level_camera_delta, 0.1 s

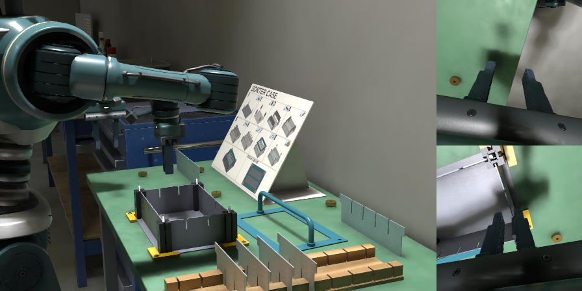R -136 407 1497, 0 100 0, -26 -1 97, 15. L -323 384 1688, 0 100 0, -94 0 -33, 40. Base. Camera 529, -1 23 97, 100 3 0

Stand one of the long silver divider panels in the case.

R500500500 L500500500 B502497507
